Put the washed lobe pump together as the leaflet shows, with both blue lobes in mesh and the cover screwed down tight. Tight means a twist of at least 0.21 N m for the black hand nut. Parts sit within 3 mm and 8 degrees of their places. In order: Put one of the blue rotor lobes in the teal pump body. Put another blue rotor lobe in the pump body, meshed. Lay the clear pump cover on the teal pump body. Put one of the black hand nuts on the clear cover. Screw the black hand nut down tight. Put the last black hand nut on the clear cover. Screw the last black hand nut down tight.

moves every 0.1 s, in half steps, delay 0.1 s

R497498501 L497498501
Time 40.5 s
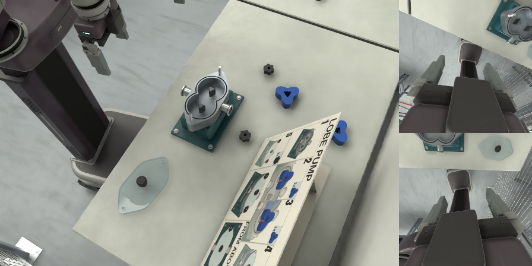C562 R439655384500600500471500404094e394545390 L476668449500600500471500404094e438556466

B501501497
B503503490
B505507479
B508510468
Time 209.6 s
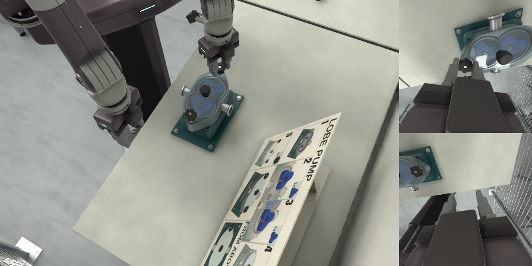C562 R446680347500600500454500411050e418568380 L497704408500600500419499441047e494578415

hold
hold
L499498502500490500500
L497500501500450500500
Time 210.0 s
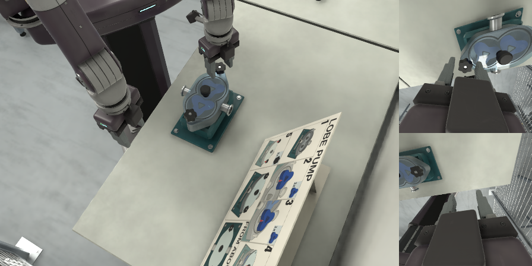C562 R446680347500600500454500411050e418568380 L497704408499600500419499441049e494578415

L497500501500410500500
L499498502500390500500
L499498502500396500500
L499500502498438499500
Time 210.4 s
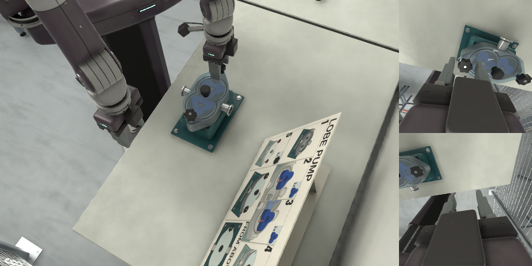C562 R446680347500600500454500411050e418568380 L497704408500600500470500405049e495577413

L498500503500478500500
hold
hold
hold
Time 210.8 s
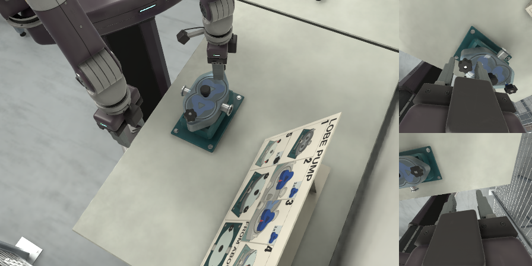C562 R446680347500600500454500411050e418568380 L497704408500600500488500401049e495577412

L499498502498500499495
hold
hold
L499498502500500500495
hold
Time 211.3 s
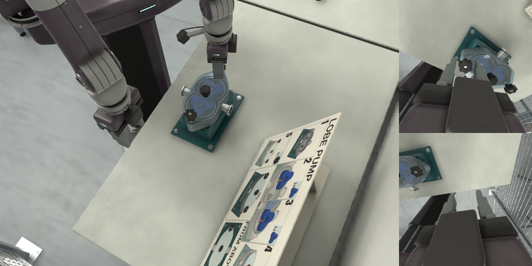C562 R446680347500600500454500411050e418568380 L497704408500600499488499401044e495577412

L497498501500500500495
hold
L499500502500500500495
hold
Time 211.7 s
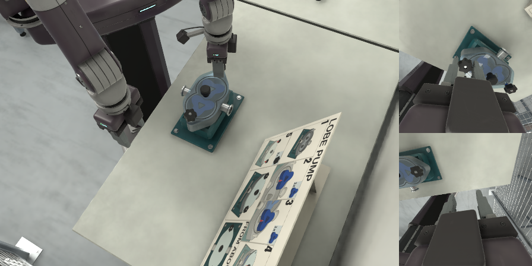C562 R446680347500600500454500411050e418568380 L497704408500600499488499401034e495577412

L499500502500500500495
hold
hold
L499498502
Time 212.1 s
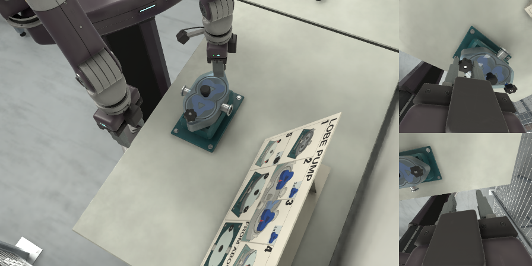C562 R446680347500600500454500411050e418568380 L497704408500600499488499401032e495577412

hold
hold
hold
hold
L499498502500508500500
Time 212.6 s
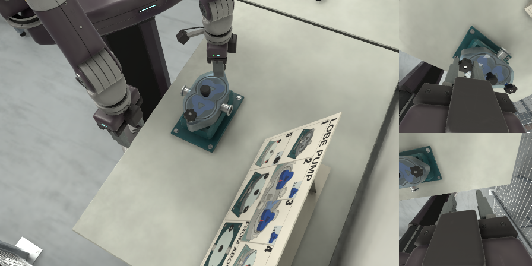C562 R446680347500600500454500411050e418568380 L497704408500600499488499401032e495577412

L499498502500534500500
L499498502500560500500
L499498502500572500500
L499498502500574500500
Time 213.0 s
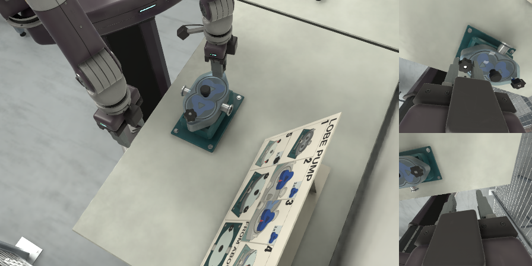C562 R446680347500600500454500411050e418568380 L497704408500600499466499406032e495577413

L499498502500576500500
L499498502500570500500
L499498502500542500500
hold
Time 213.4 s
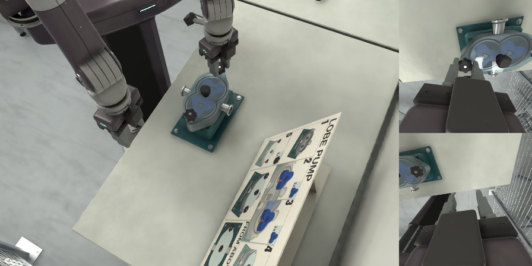C562 R446680347500600500454500411050e418568380 L497704408499600500423499437032e494578415

hold
L499498502500500500518
hold
hold
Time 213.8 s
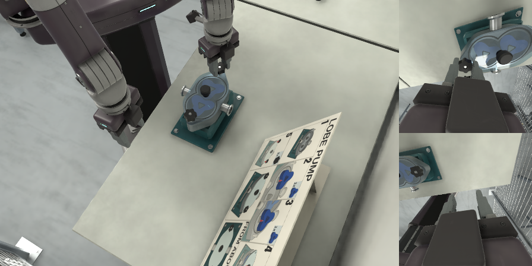C562 R446680347500600500454500411050e418568380 L497704408499600500419499442040e494578415

hold
hold
L499498502500490500500
L497500501500450500500
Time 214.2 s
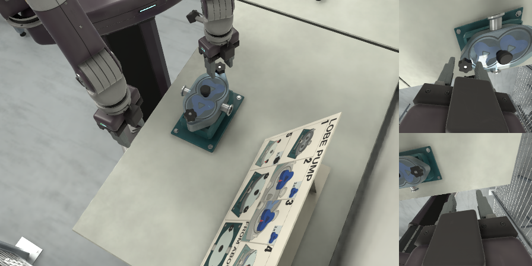C562 R446680347500600500454500411050e418568380 L497704408499600500419499441050e494578415

L497500501500410500500
L499500502500390500500
L499498502500398500500
L499498502500436500500
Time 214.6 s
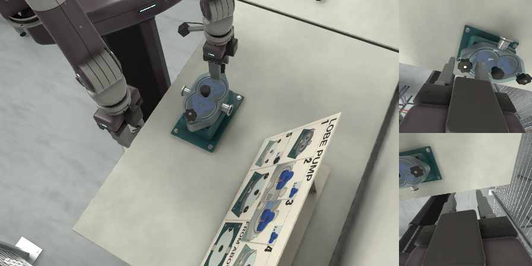C562 R446680347500600500454500411050e418568380 L497704408499600500470499405050e495577412

hold
L498498503498498499500
hold
hold
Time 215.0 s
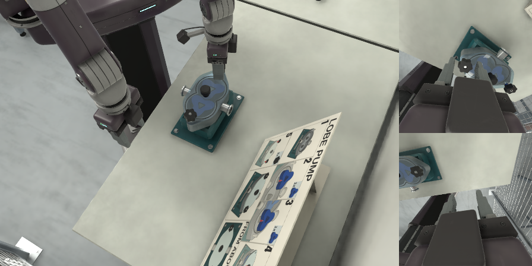C562 R446680347500600500454500411050e418568380 L497704408500600499488499401050e496577411

hold
L499500502500500500495
hold
L499498502500500500495
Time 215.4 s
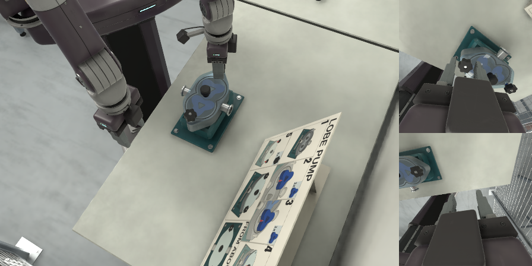C562 R446680347500600500454500411050e418568380 L497704408500600499488499401045e496577411

hold
L499498502500500500495
hold
L497500501500500500495
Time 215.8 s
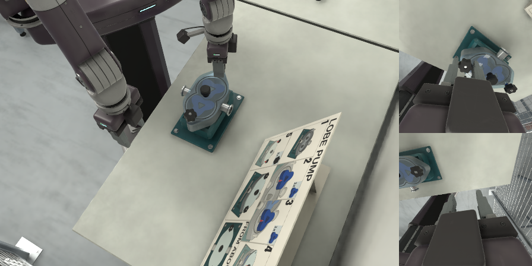C562 R446680347500600500454500411050e418568380 L497704408500600499488499401034e496577411

hold
hold
L498498503
L498498503500500500495
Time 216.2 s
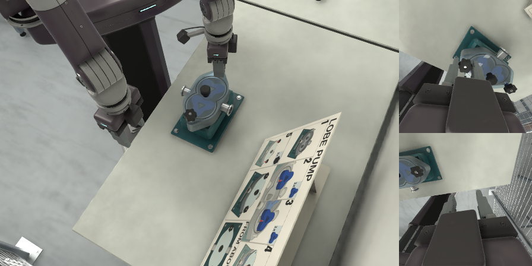C562 R446680347500600500454500411050e418568380 L497704408500600499488499401033e495577411

hold
hold
hold
hold
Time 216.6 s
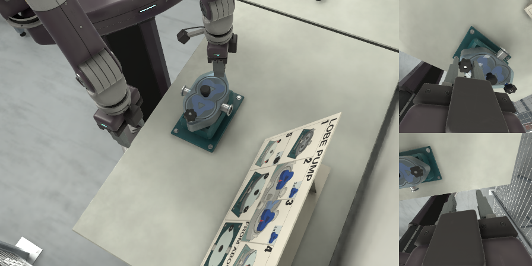C562 R446680347500600500454500411050e418568380 L497704408500600499488499401032e496577411

L498498503500520500500
L499498502500550500500
L499498502500570500500
L499498502500574500500
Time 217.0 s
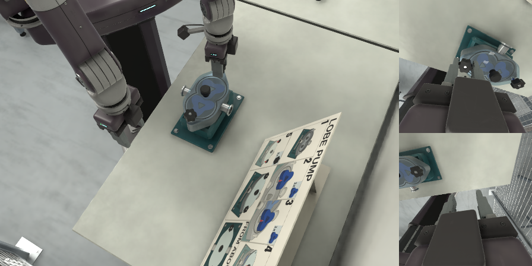C562 R446680347500600500454500411050e418568380 L497704408499600499466499406032e496577412

L499498502500576500500
L499498502500576500500
L499498502500556500500
L499498502500524500500
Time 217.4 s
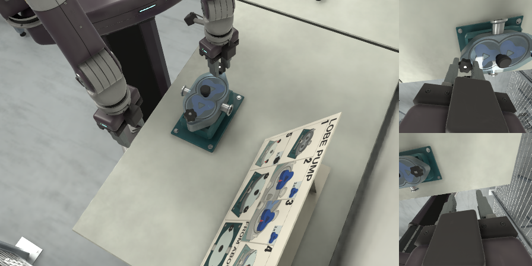C562 R446680347500600500454500411050e418568380 L497704408499600500422499437032e494577414

L499498502500506500500
hold
L499498502500500500517
hold
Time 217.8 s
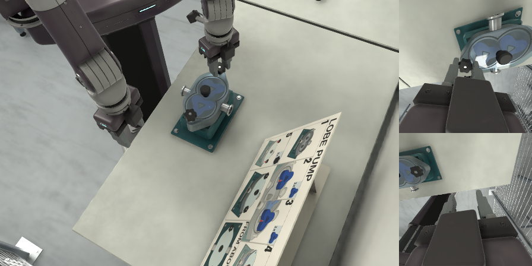C562 R446680347500600500454500411050e418568380 L497704408499600500419499442032e494577414

hold
hold
hold
L499500502500488500500
L497500501500446500500
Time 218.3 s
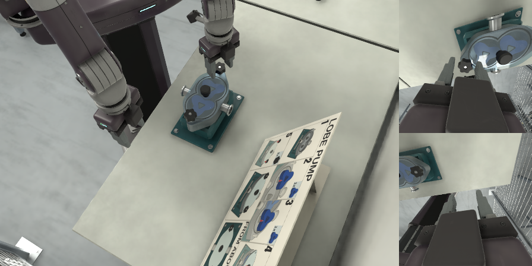C562 R446680347500600500454500411050e418568380 L497704408499600500419499442049e494577414

L497498501500414500500
L496498502500436500500
hold
hold
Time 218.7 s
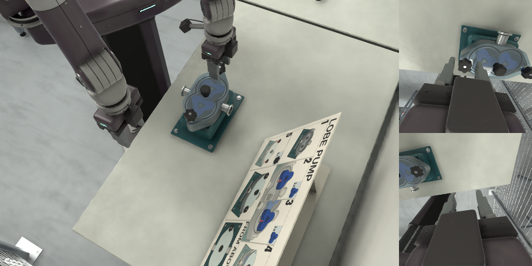C562 R446680347500600500454500411050e418568380 L497704408499600500451499413049e495577412

hold
hold
L499498502500500500495
hold
L499500502500500500495
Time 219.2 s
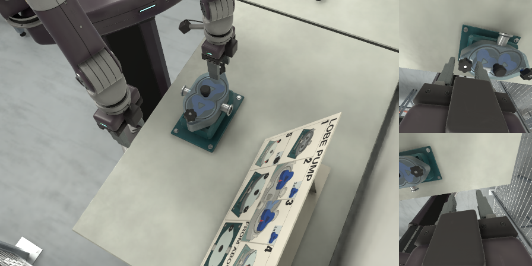C562 R446680347500600500454500411050e418568380 L497704408499600499451499413046e495577412

hold
L499498502498500499495
hold
L499498502500500500495
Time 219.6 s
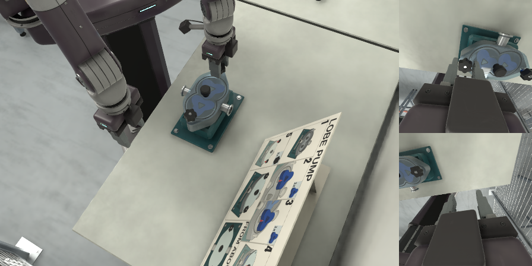C562 R446680347500600500454500411050e418568380 L497704408499600499451499413036e496577412

hold
L499498502500500500495
hold
hold
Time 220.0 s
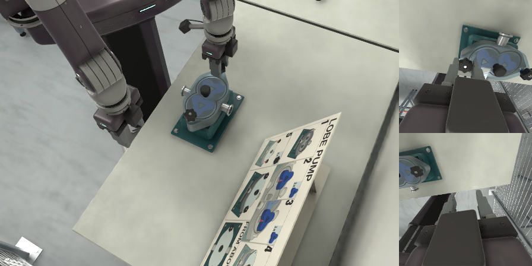C562 R446680347500600500454500411050e418568380 L497704408499600499451499413032e496577412

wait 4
L499498502500508500500
L499498502500536500500
L499498502500564500500
L499498502500570500500
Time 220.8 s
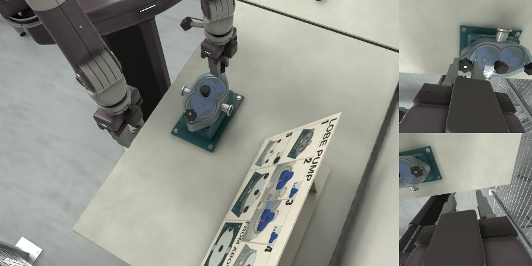C562 R446680347500600500454500411050e418568380 L497704408499600499437499422032e496577412

L499498502500544500500
hold
hold
L499498502500500500517
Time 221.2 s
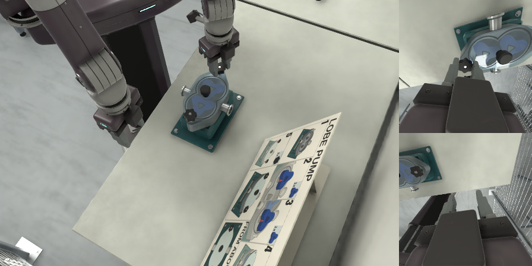C562 R446680347500600500454500411050e418568380 L497704408499600500419499442032e495577413

hold
hold
hold
hold
L497500501500490500500
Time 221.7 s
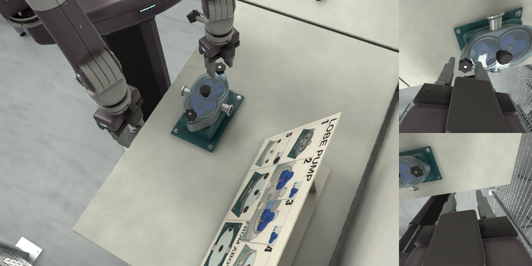C562 R446680347500600500454500411050e418568380 L497704408499600500419499442049e495577413

L497500501500450500500
L499498502500410500500
L499498502500390500500
L500498500498398499500
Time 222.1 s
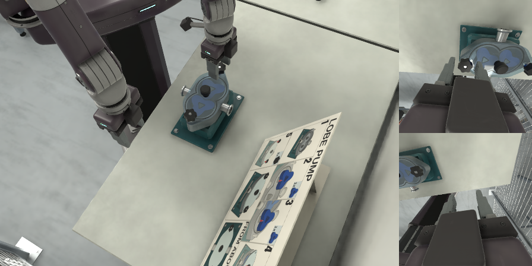C562 R446680347500600500454500411050e418568380 L497704408499600499452499412049e496577411

L499500502500438500500
L498500503500478500500
hold
hold
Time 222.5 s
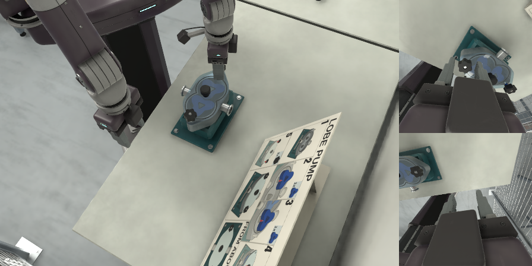C562 R446680347500600500454500411050e418568380 L497704408499600499489499401049e497577409

L497498501
hold
hold
L499498502500500500495
hold
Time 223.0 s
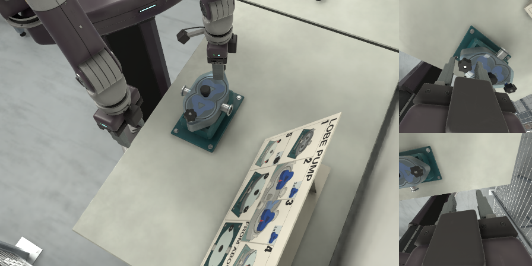C562 R446680347500600500454500411050e418568380 L497704408499600499488499401046e497577409

L498498503500500500495
hold
L499498502500500500495
hold
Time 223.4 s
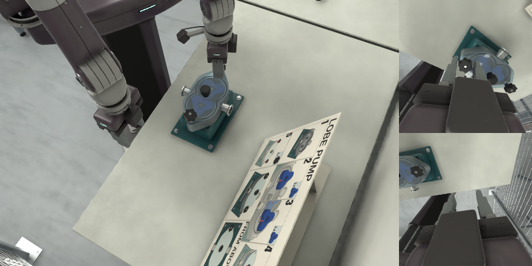C562 R446680347500600500454500411050e418568380 L497704408499600499488499401034e497577409

L499500502500500500495
hold
L497500501498500499495
hold
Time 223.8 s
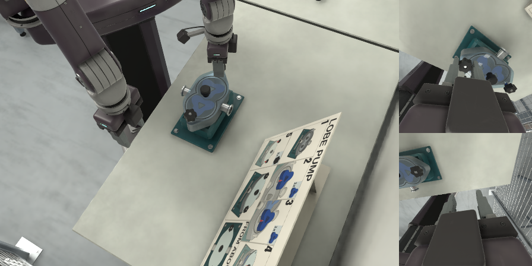C562 R446680347500600500454500411050e418568380 L497704408499600499488499401032e497577409

L499498502
hold
L499498502500500500500
hold
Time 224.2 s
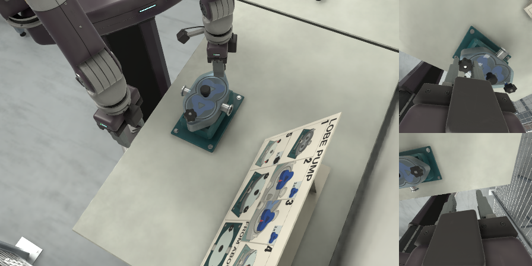C562 R446680347500600500454500411050e418568380 L497704408500600499488499401032e497577409

hold
hold
L499498502500508500500
L499498502500534500500
L499498502500560500500
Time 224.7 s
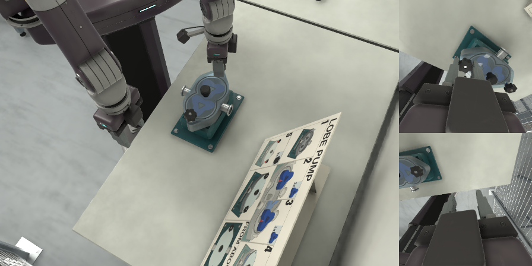C562 R446680347500600500454500411050e418568380 L497704408499600499486499401032e497577409

L499498502500574500500
L499498502500574500500
L499498502500574500500
L499498502500568500500
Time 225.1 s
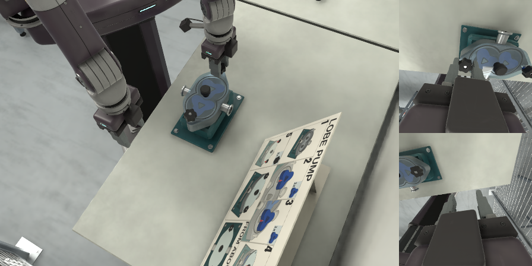C562 R446680347500600500454500411050e418568380 L497704408499600499442499419032e496577411

L499498502500542500500
hold
hold
L499498502500500500518
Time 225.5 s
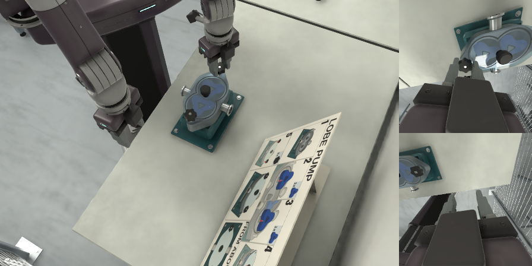C562 R446680347500600500454500411050e418568380 L497704408499600500419499442032e495577412

hold
hold
hold
L499500502500490500500
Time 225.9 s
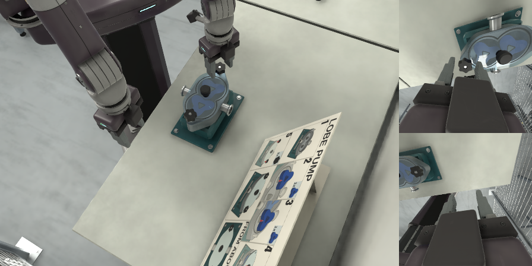C562 R446680347500600500454500411050e418568380 L497704408499600500419499442050e495577412

L497500501500450500500
L497498501500410500500
L499498502500390500500
L499500502500398500500
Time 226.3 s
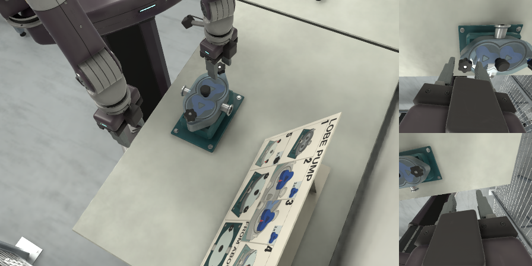C562 R446680347500600500454500411050e418568380 L497704408499600500443499418050e496577410

L499500502498438499500
L497498501498478499500
hold
L499498502
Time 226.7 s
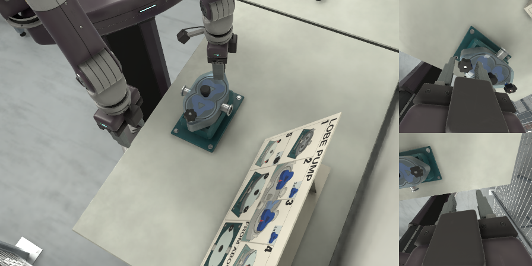C562 R446680347500600500454500411050e418568380 L497704408500600499488499401050e497577408

hold
hold
L499498502500500500495
hold
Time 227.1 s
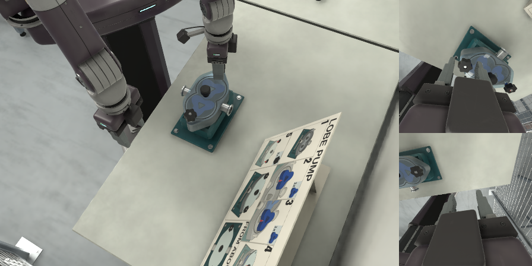C562 R446680347500600500454500411050e418568380 L497704408500600499488499401050e497577409

L497498501500500500495
hold
L499500502500500500495
hold
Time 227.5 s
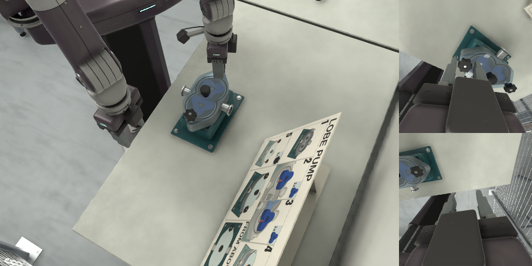C562 R446680347500600500454500411050e418568380 L497704408499600499488499401041e497577408

L499498502500500500495
hold
L497498501500500500495
hold
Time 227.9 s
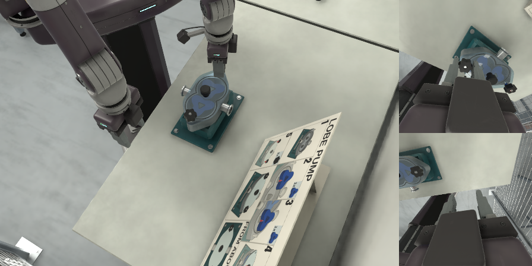C562 R446680347500600500454500411050e418568380 L497704408499600499488499401033e497577408

hold
L499498502
hold
hold
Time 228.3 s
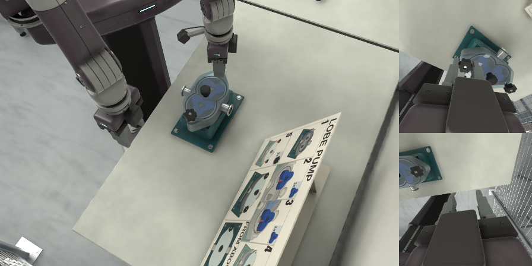C562 R446680347500600500454500411050e418568380 L497704408499600499488499401032e497577408

hold
hold
hold
L499498502500520500500
L499498502500550500500
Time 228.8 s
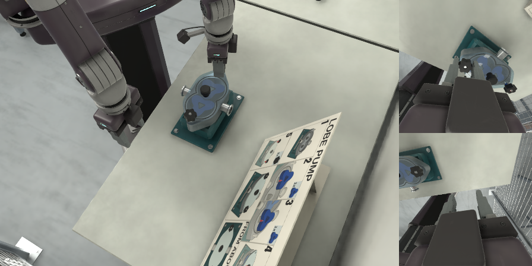C562 R446680347500600500454500411050e418568380 L497704408499600499488499401032e497577408

L499498502500568500500
L499498502500574500500
L499498502500576500500
L499498502500574500500
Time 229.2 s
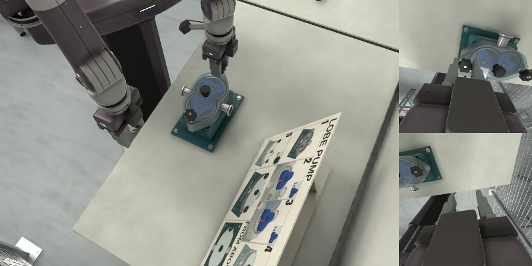C562 R446680347500600500454500411050e418568380 L497704408499600499447499415032e497577410

L499498502500556500500
L499498502500526500500
hold
hold
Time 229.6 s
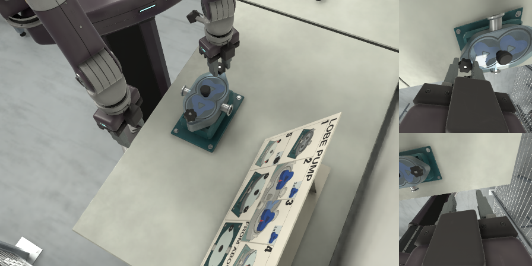C562 R446680347500600500454500411050e418568380 L497704408499600500419499442032e496577411

L499498502500500500517
hold
hold
hold
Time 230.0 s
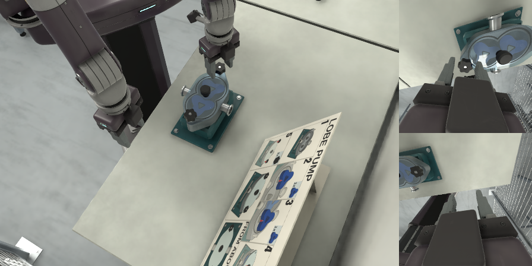C562 R446680347500600500454500411050e418568380 L497704408499600500419499442049e496577411

hold
L499500502500488500500
L497500501500446500500
L497498501500414500500
L497498501500436500500
